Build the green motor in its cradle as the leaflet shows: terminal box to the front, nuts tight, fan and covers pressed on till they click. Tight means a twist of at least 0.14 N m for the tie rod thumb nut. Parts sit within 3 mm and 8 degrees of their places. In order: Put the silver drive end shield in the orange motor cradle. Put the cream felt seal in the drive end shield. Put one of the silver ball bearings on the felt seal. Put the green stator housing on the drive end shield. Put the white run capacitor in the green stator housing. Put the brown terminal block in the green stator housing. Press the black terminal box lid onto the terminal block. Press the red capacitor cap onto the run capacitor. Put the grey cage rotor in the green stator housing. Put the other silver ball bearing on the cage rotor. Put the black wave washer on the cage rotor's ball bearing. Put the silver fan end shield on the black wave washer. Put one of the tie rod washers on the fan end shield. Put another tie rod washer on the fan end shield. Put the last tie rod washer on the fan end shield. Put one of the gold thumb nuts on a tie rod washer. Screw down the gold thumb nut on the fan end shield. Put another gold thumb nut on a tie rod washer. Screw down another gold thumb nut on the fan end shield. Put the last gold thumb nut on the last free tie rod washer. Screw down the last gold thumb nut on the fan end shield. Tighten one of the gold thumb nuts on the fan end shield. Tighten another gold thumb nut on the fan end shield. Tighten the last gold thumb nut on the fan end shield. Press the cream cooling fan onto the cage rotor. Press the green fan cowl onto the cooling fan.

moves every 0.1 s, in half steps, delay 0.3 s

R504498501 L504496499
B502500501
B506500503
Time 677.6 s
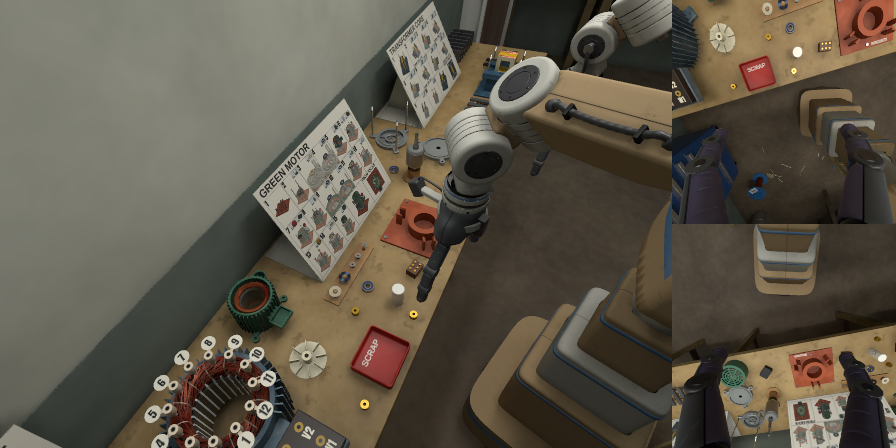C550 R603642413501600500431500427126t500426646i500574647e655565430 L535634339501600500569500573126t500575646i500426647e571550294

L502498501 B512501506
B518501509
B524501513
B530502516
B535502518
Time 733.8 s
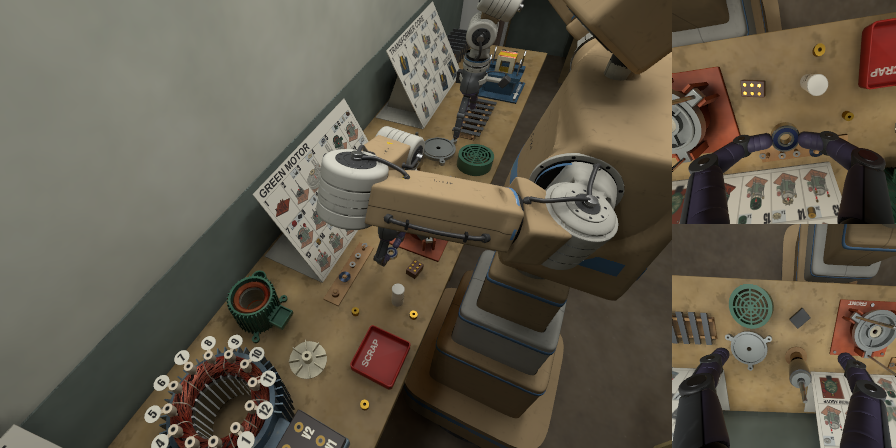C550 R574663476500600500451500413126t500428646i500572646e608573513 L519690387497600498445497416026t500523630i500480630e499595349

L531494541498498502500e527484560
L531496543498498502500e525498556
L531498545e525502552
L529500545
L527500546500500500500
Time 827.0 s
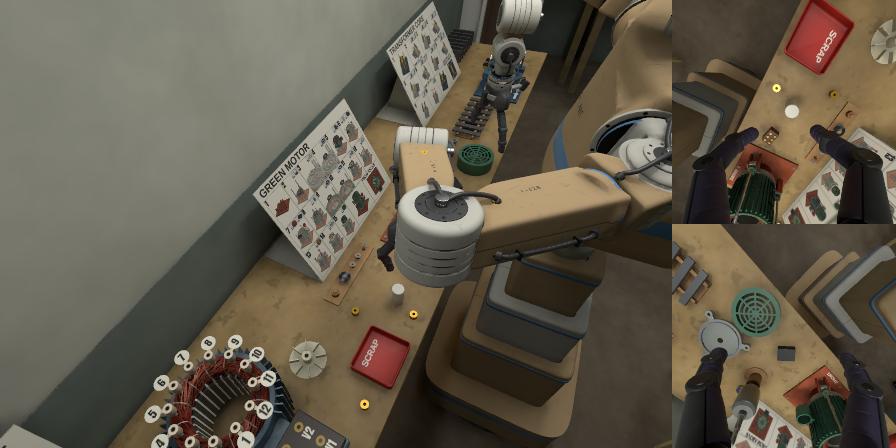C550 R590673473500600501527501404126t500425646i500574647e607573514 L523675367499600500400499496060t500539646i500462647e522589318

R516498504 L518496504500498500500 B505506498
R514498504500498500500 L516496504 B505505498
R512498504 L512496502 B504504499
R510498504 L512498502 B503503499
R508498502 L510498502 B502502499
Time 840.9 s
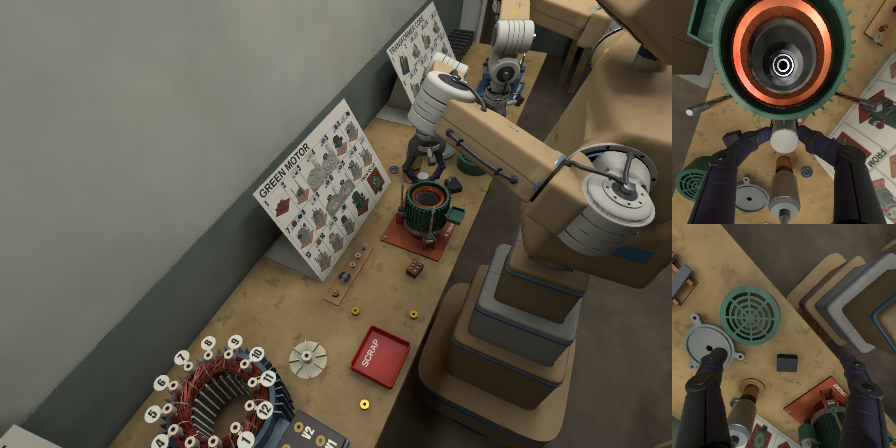C550 R590684473501600501527501404126t500425646i500574647e605601519 L543686444499600500400499497024t500521646i500480646e538598395

L502500496t500501500i500501500
Lt500502500i500498500
Lt500504500i500496500
Lt500510500i500489500
Lt500516500i500484500
Lt500511500i500487500
Li500493500
hold
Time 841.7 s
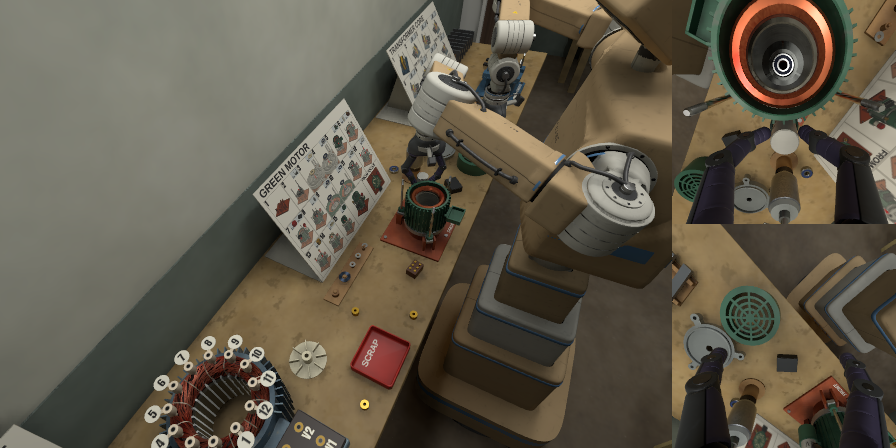C550 R590685473501600501527501404126t500425646i500574647e605601520 L543687444499600500400499497035t500527646i500475647e537598395

hold
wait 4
L502482496
L502466496
L502446496e506460496
L502436494e508452494
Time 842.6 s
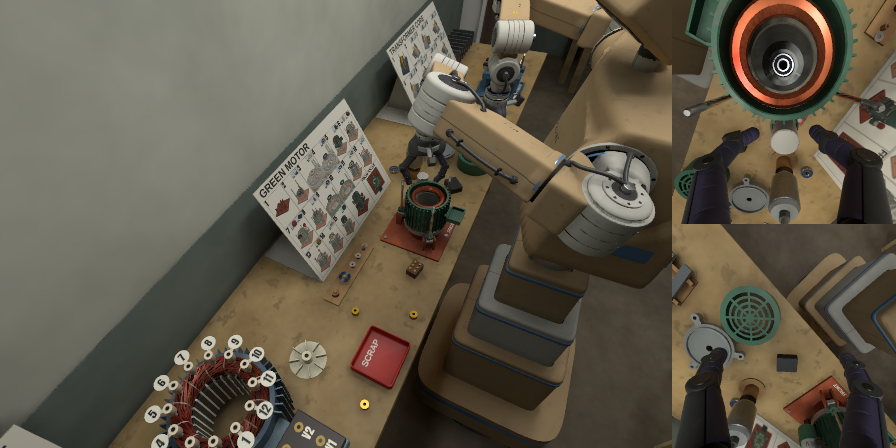C550 R590685473501600501527501404126t500425646i500574647e605601519 L543686444499600500400499497058t500538646i500463647e537597394

L500434490e506450490
L498446482500498500500e502456484
L494458466500490500500e490458472
L492470450500480500500e478464460
L488482438500474498500e470468452
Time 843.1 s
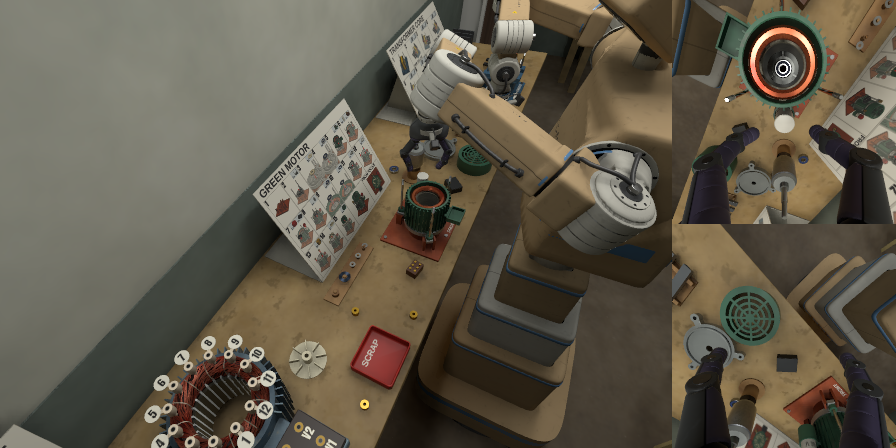C550 R590684473501600501527501404126t500425646i500574647e605601519 L542671443499600500400499496058t500538646i500463647e538585391

L486492430500474498500e466476446
L486496426498474498500
L488496426498474500500
L486494426500474500500
L486492426500474500500
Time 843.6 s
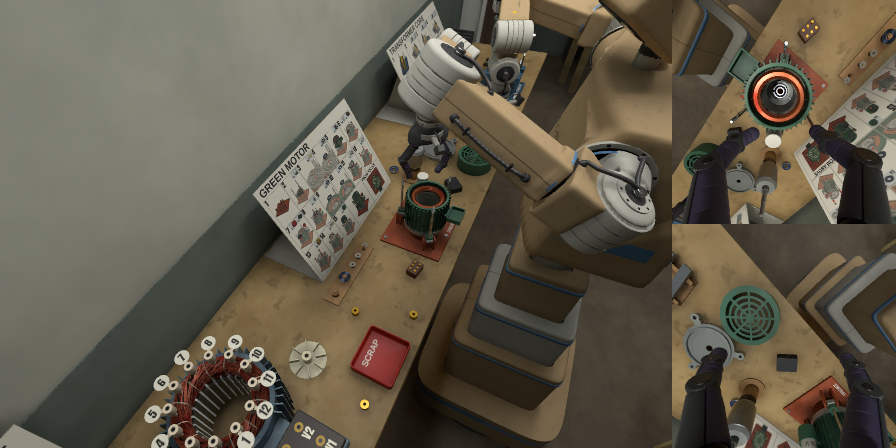C550 R590685473501600501527501404126t500425646i500574647e605601520 L539667428499600500403499476058t500538646i500463647e530578378

L486494426498474500500
L486498428498472500500e480490442
L488502432498474498500e488484444
L488506436500474498500e488492448
L490520446500478500500e484512460
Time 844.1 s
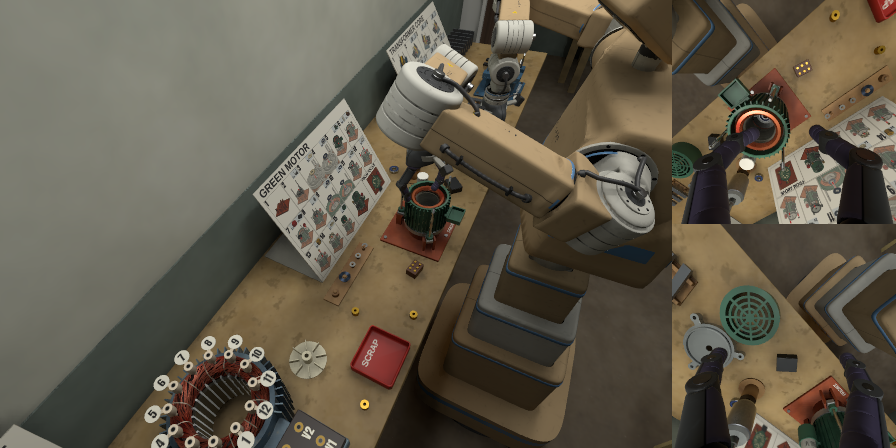C550 R590684473501600501527501404126t500425646i500574647e605601520 L535667411498600500411499455058t500538646i500463647e522577365

L492536458498482500500
L498552468498484500500
L502560478500484500500
L504564480500486500500
L502564480500486502500
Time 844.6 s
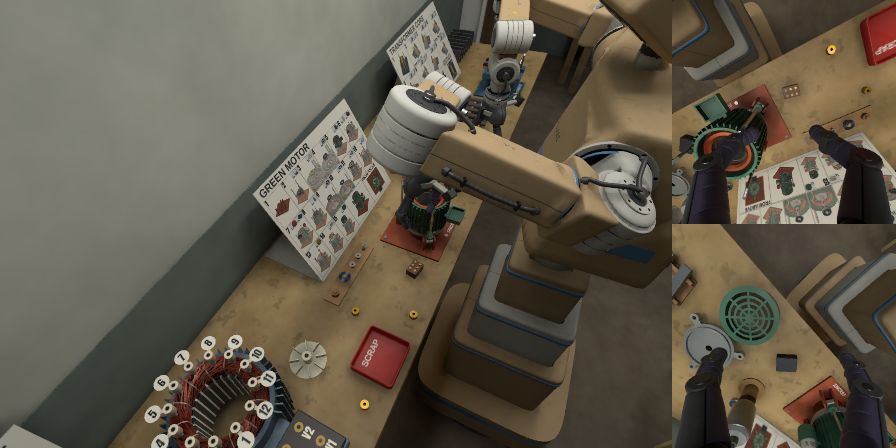C550 R590684473501600501527501404126t500425646i500574647e605601520 L532674397499600499422499437058t500538646i500463647e517580352

L504564480500486502500
L506564480500486500500
L504566482502488500500
L500566484502492502500
L500562490
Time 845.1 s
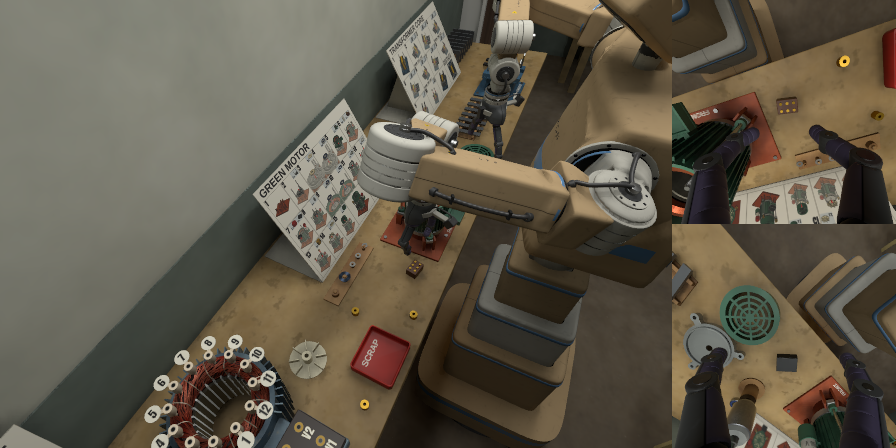C550 R590684473501600501527501404126t500425646i500574647e605601520 L533692392499600499431499427058t500538646i500463647e513593352

L502552498
L502540500
L502526498
L502512498
hold
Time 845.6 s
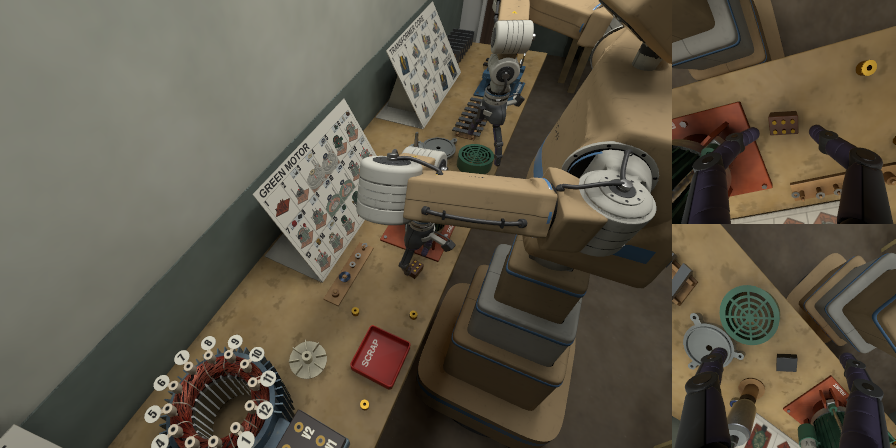C550 R590684473501600501527501404126t500425646i500574647e605601520 L533706390499600499434499425058t500538646i500463647e512604353

hold
hold
hold
L502498500
L502498502
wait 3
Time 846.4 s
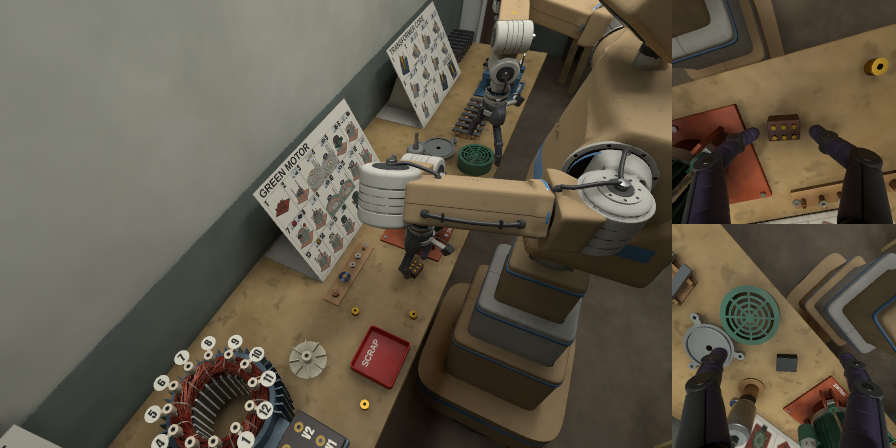C550 R590684473501600501527501404126t500425646i500574647e605601520 L533709390499600500434499425058t500538646i500463647e512607353

L502500498500498500500
L502504498
L502508498500498500500
L502510500500498498500
L502510500
L502504498502498500500
L502500498
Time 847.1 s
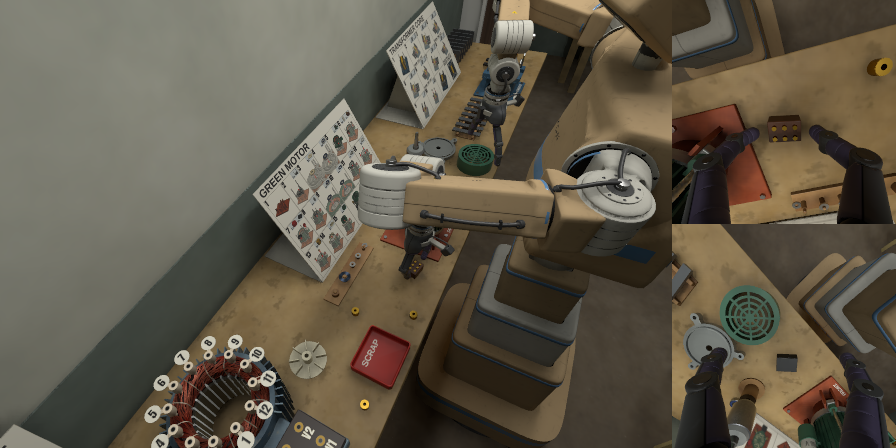C550 R590684473501600501527501404126t500425646i500574647e605601520 L533711390499600499435499424058t500538646i500463647e512609354

hold
hold
hold
Lt500495500i500505500
hold
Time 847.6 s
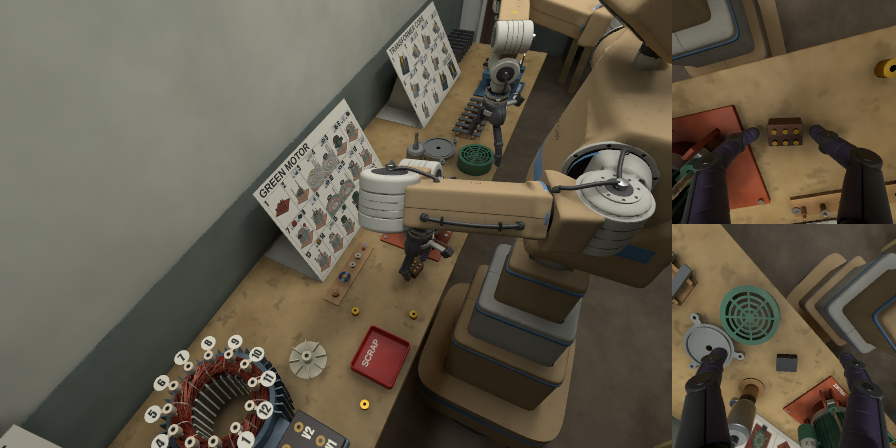C550 R590684473501600501527501404126t500425646i500574647e605601520 L533712390500600500436500424058t500538646i500463647e512609353

Lt500495500i500505500
Lt500495500i500505500
Lt500495500i500505500
Lt500495500i500505500
Lt500495500i500505500
Lt500495500i500505500
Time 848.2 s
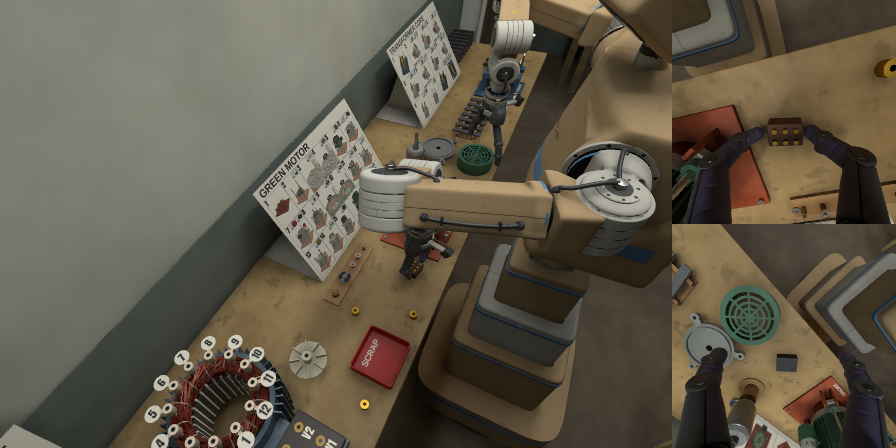C550 R590684473501600501527501404126t500425646i500574647e605601520 L533712390500600500436500424043t500530646i500470647e512609353

Lt500498500i500504499
Lt500494498i500512497
Lt500489496i500519494
Lt500487495i500520493
Lt500486496i500520493
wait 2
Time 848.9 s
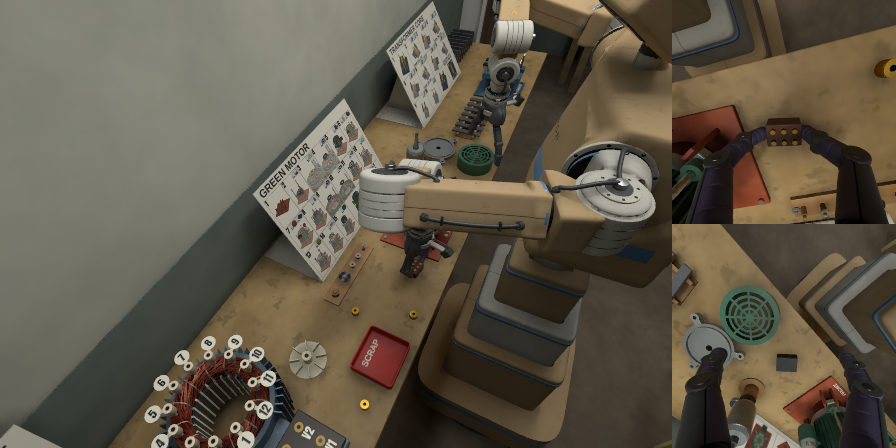C550 R590684473501600501527501404126t500425646i500574647e605601520 L533712390500600500436500424035t500526646i500475646e512609353

L504484496
L506470494
L510456492
L514446490500498500500
L520440490498494500500
L526442492498490500500
L532444494498488500500e508456510
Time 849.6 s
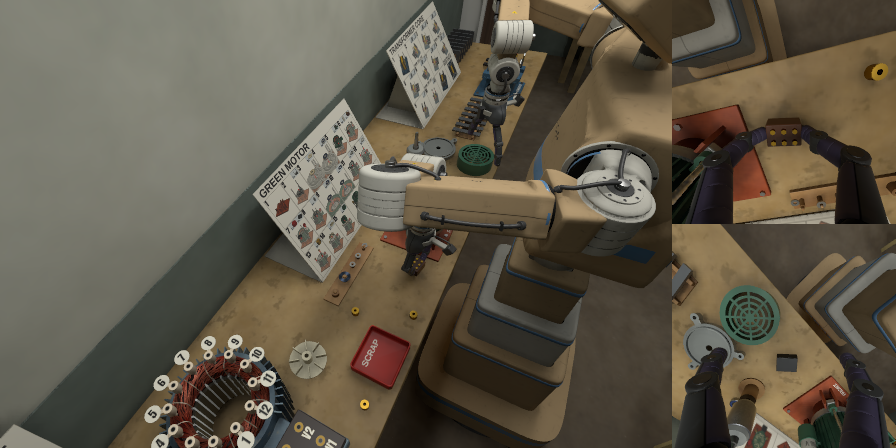C550 R590684473501600501527501404126t500425646i500574647e605601520 L534707389499600500436500424035t500526646i500475646e512606352

L532444494500488500500
L532444496500488500500
L532446496500488500500
L530454502498488500500
L530460510498490500500
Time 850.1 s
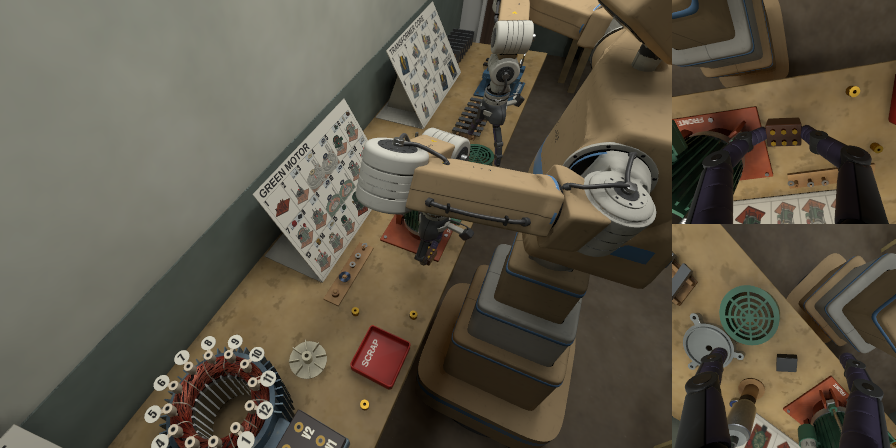C550 R590684473501600501527501404126t500425646i500574647e605601520 L541691387499600500443499418035t500526646i500475646e513593352

L532470526
L534482540500498498500
L532490550
L530496554
L530496556e526496558
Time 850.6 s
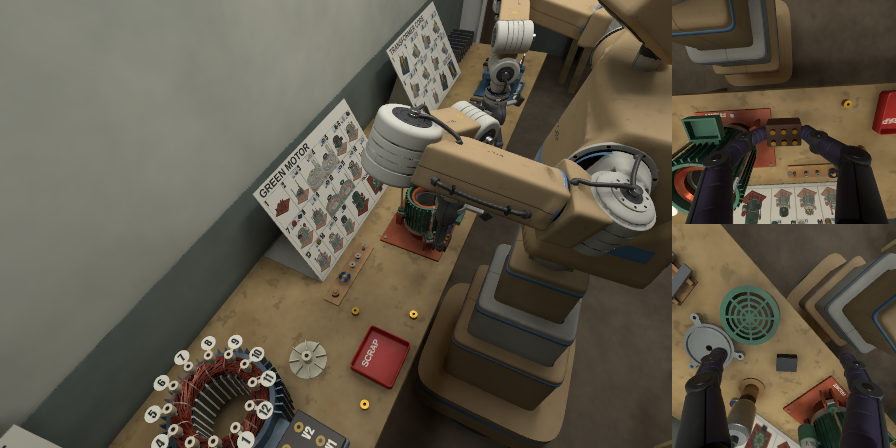C550 R590684473501600501527501404126t500425646i500574647e605601520 L548682390498600499450499414035t500526646i500475646e516586357

L530494556
L530494556
L528498552
L522506542
L516514532
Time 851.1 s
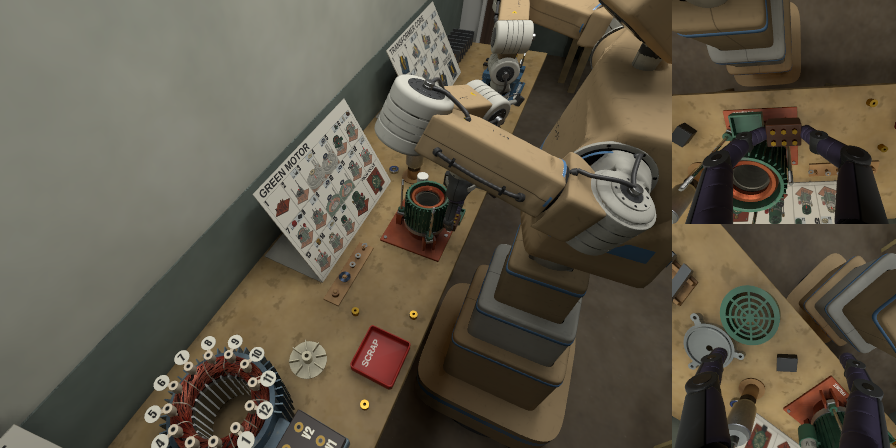C550 R590684473501600501527501404126t500425646i500574647e605601519 L556680405499600499450499413035t500526646i500475646e524585375

L510518520
L504516512
L502508504
hold
hold
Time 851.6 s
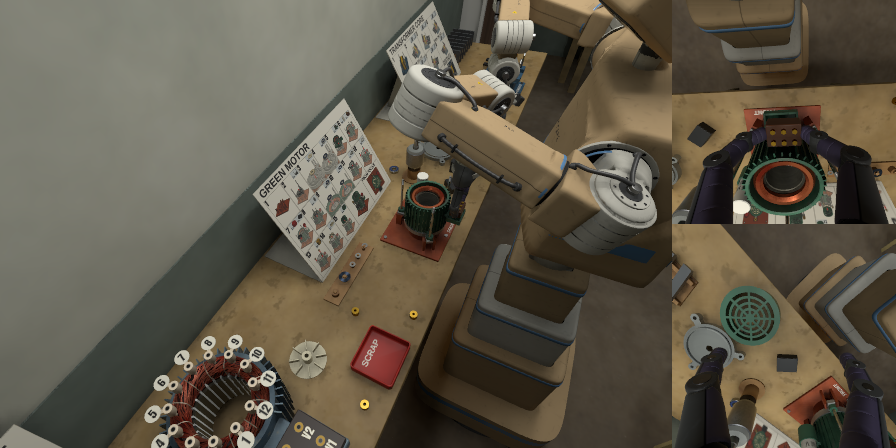C550 R590684473501600501527501404126t500425646i500574647e605601519 L560684415499600499450499413035t500526646i500475646e528588382

hold
hold
hold
L500498496
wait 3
L500500496502498500500
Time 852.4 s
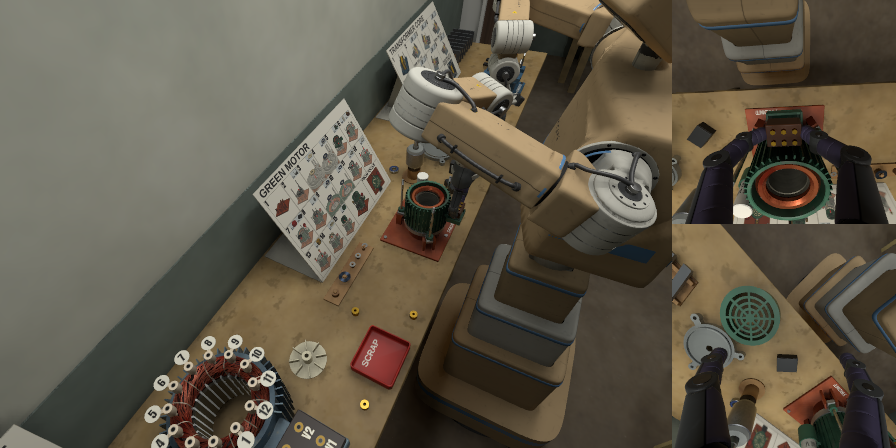C550 R590684473501600501527501404126t500425646i500574647e605601520 L560685415499600499450499413035t500526646i500475646e528589382

L500502494
L500502494502498500500
hold
L502498498
hold
hold
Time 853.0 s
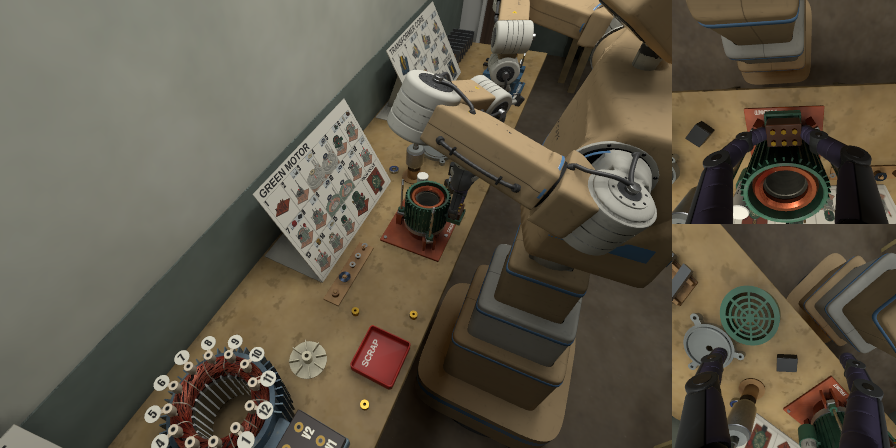C550 R590684473501600501527501404126t500425646i500574647e605601520 L560685415499600501451500413035t500526646i500475646e527589382

hold
L504498498
L504500498
hold
L502498498
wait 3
L500500498
hold
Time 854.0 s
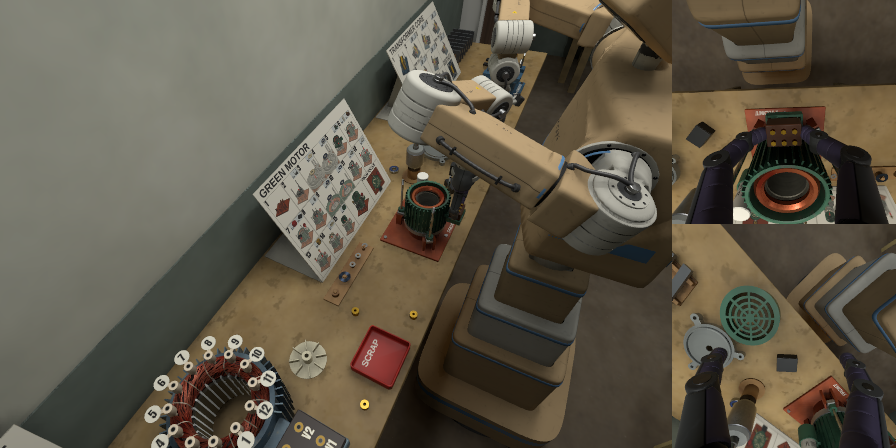C550 R590684473501600501527501404126t500425646i500574647e605601520 L561686415499600501451500413035t500526646i500475646e528590382

L502502498
L502504498
L502506498
L502506496
L502508496i500518495
L502508496
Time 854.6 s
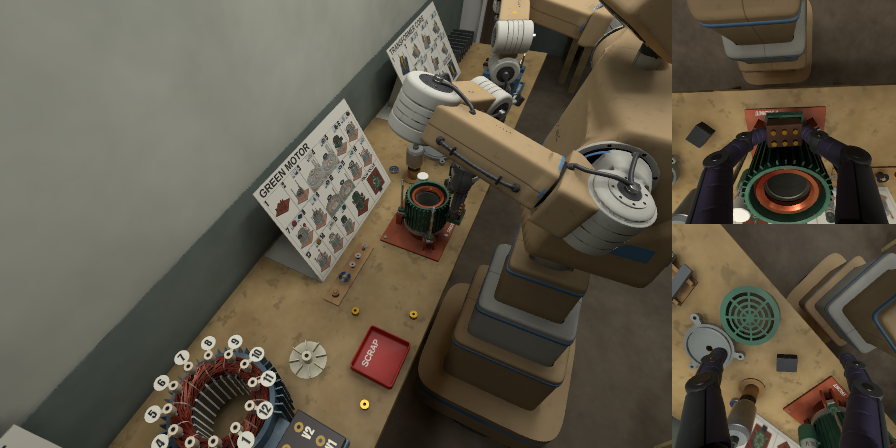C550 R590684473501600501527501404126t500425646i500574647e605601520 L561686415499600501451500413034t500527646i500476646e528590382

hold
hold
L502500496i500517496
L502498496
L500496496
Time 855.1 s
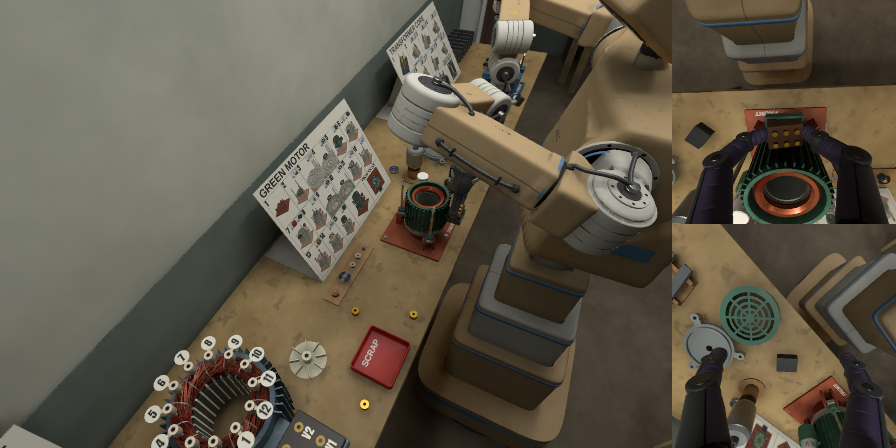C550 R590684473501600501527501404126t500425646i500574647e605601520 L561687415499600501451501413035t500527646i500476645e527591382

L500496496t500484495
hold
L502498496
hold
hold
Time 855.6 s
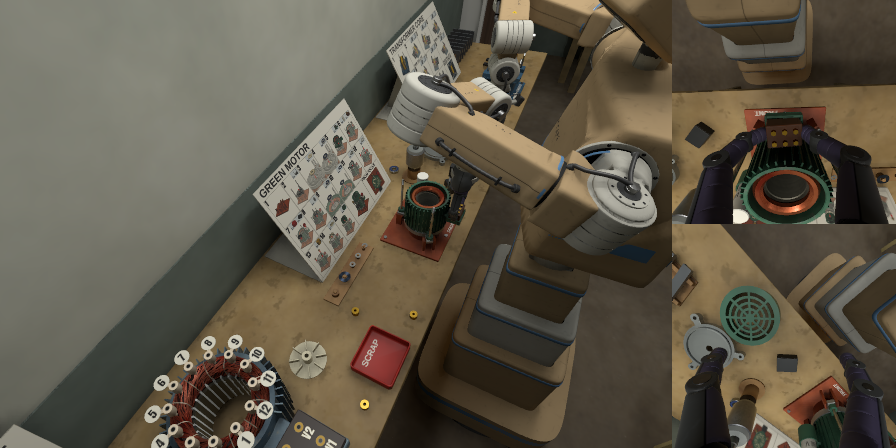C550 R590684473501600501527501404126t500425646i500574647e605601520 L560686415499600501451500413035t500526646i500474646e527590382

Lt500486496i500520494
hold
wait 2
L500498496
hold
L500500496
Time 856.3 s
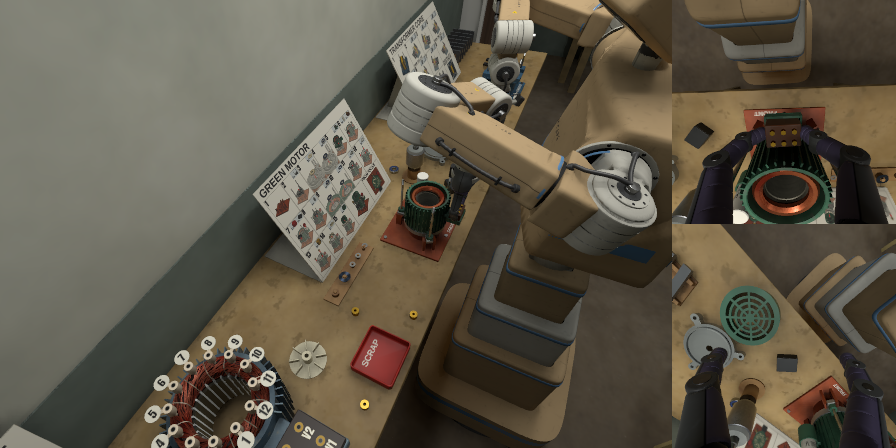C550 R590684473501600501527501404126t500425646i500574647e605601520 L560686415499600501451500413035t500525646i500474647e527590382

L502502498
L502502498
L500502498
hold
hold
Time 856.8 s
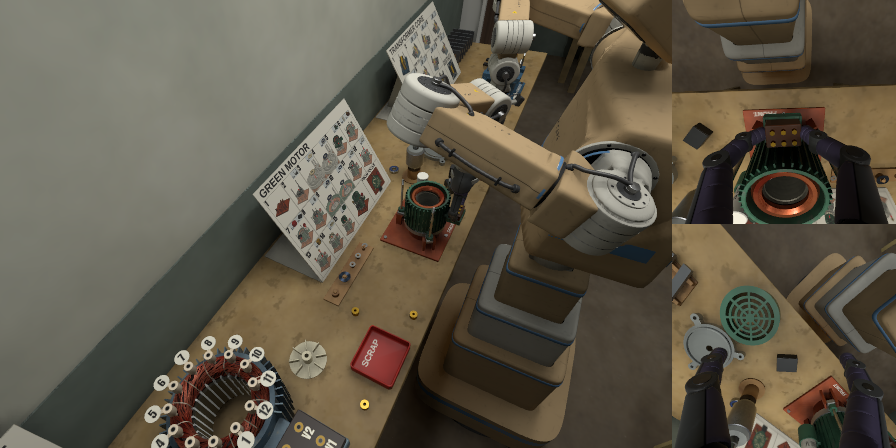C550 R590684473501600501527501404126t500425646i500574647e605601520 L560687415499600500451500413035t500525646i500474647e527591382

hold
L502500498
hold
L500502496
hold
L500502496
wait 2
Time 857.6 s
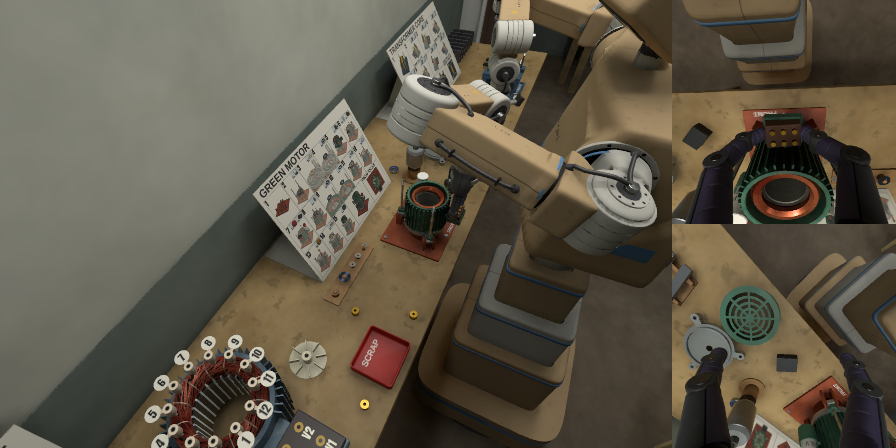C550 R590684473501600501527501404126t500425646i500574647e605601520 L560688415499600501451500413035t500525646i500474646e527592382

Lt500493498i500510498
Lt500499500i500501500
Lt500502500i500498500
Lt500504500i500496500
Lt500510499i500489500
Lt500511500i500487500
Li500489500
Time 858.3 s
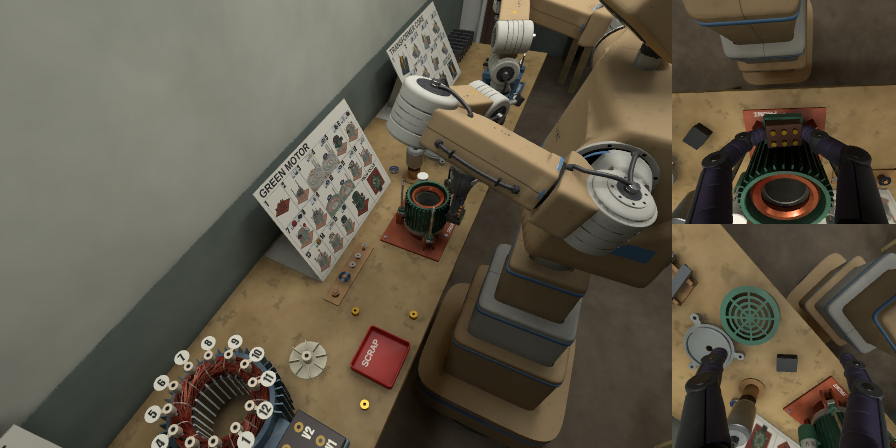C550 R590684473501600501527501404126t500425646i500574647e605601520 L560688415499600501451501413038t500528646i500473646e527592382

Lt500503500i500496500
Li500501500
hold
hold
hold
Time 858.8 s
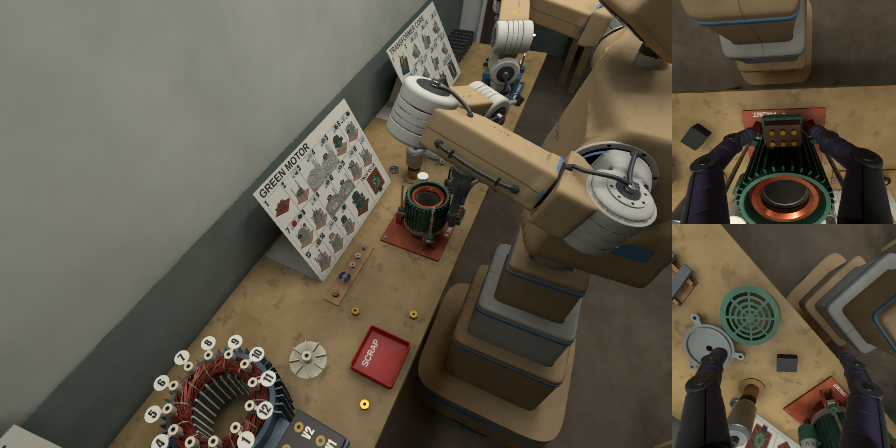C550 R590684473501600501527501404126t500425646i500574647e605601520 L560688415499600501451500413060t500539646i500462646e527592382

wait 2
L502490498
L502480498
L504468496
L504462494
L504462494
L504466496e504472490
L504474496
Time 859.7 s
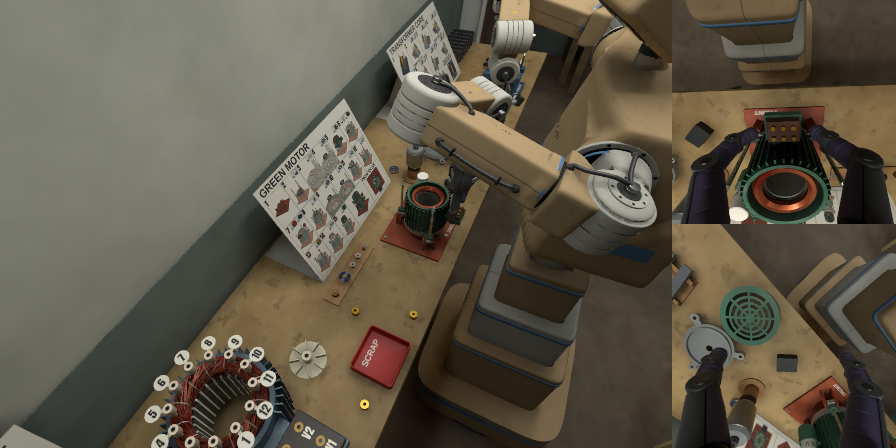C550 R590684473501600501527501404126t500425646i500574647e605601520 L561684414499600501451500413060t500539646i500462646e527588381

L502482496
hold
hold
L502498498
hold
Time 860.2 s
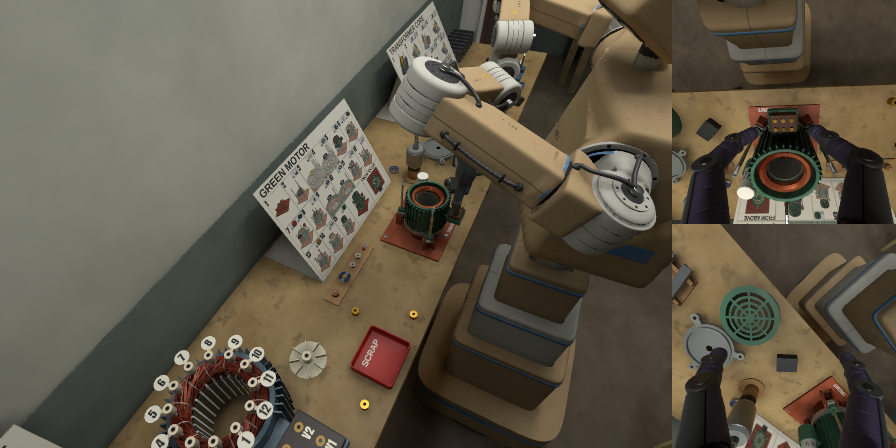C550 R590684473501600501527501404126t500425646i500574647e605601520 L561677414499600501451500413060t500539646i500462646e528583379

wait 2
R494504494t500512500i500488500 L492492480500502500500
R486512490e488502492 L482488462500504500500
R478518486t500510499i500489499e482496484 L470482438500508500500
R472520482t500507499i500490499e478494480 L462478422500510500500
R468524482t500506500i500489500e476494478 L454482416498514500500
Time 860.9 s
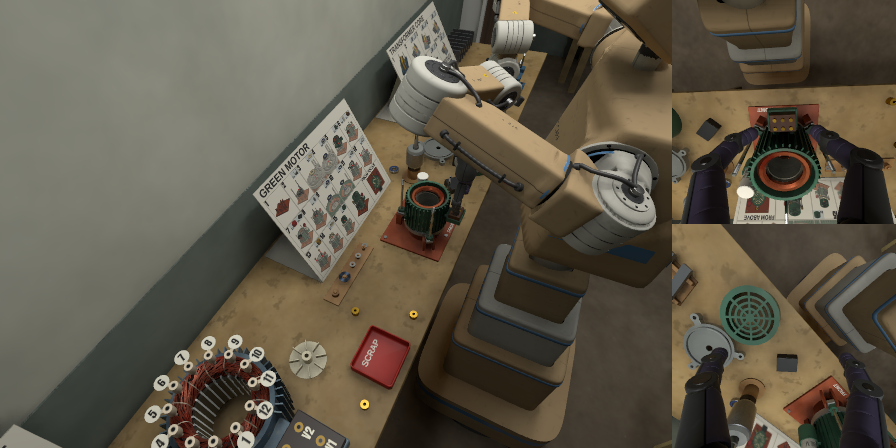C550 R589685473501600501527500404118t500432647i500567647e604602519 L560676412499600500450500413060t500539646i500462646e526582376

R468524484t500506500i500488500e478494480 L450490420498518500500
R468526484t500506500i500487500e476496476 L446502426498520500500
R470526484t500507500i500495500e478508480 L446510432498522500500
R470526486t500508500i500495500e480516482 L444514432498524500500
R470528488t500508500i500497500 L442518430498524500500
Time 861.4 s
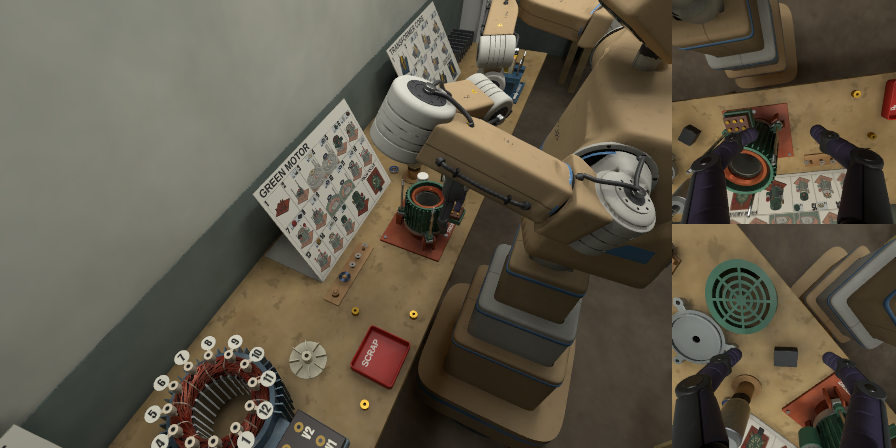C550 R582691470501600501527501404092t500443646i500552647e598600514 L549673395499600501442500419060t500539646i500462646e519580358

R474528488t500501500i500499500 L442520428500524500500
R478530490498502502500t500505500i500484499 L442520428500524502500
R486536492t500501500i500499500 L452520422502524504500
R492540496500500502500t500503500 L468520420504524504500
R500538498t500502500 L488522414506522504500
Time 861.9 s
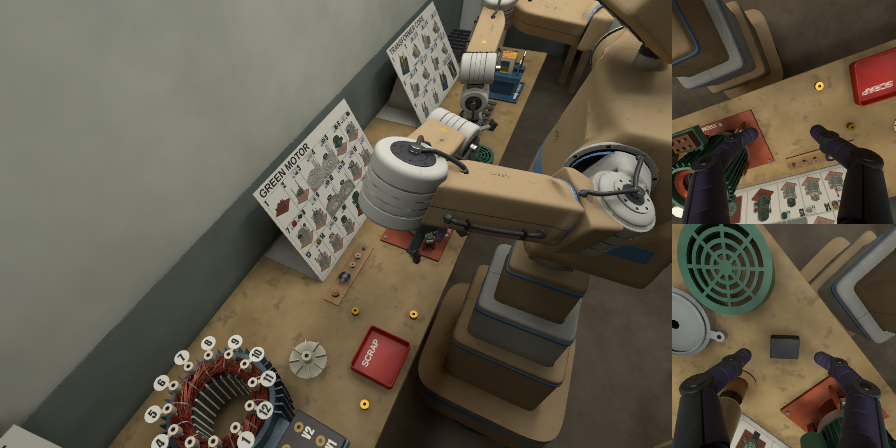C550 R574699467501600501527501404073t500453646i500543646e593604508 L534678377500600501426501433060t500539646i500462646e514586333

R500532498 L500524410506522506500e543536388
R502524500i500501500 L504526408508522506500
R502518502 L506528410508520506500
L506528408508520506500
L508526410508520506500
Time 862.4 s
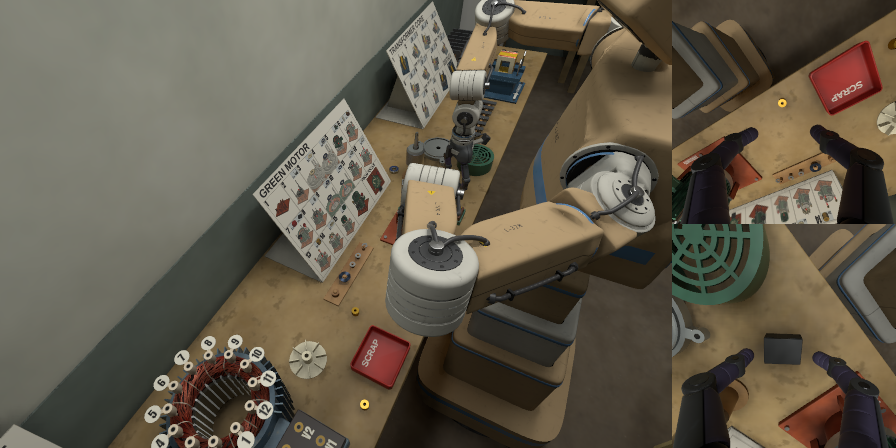C550 R571709465501600500527500404068t500457646i500542646e591612506 L526684355498600505414501449060t500539646i500462646e521595304

L508524420508518506500
L508522432506516506500e598540446
L506516446504514504500e572516468
L506510462502510502500e548502480
L504504480
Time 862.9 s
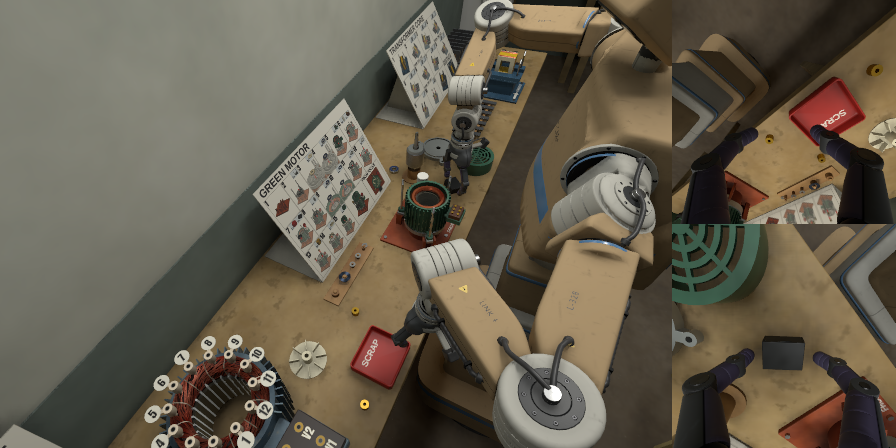C550 R571712465500600501527500404068t500457646i500542646e591614506 L527693331496599516406501467060t500539646i500462646e552614273

hold
hold
hold
hold
hold
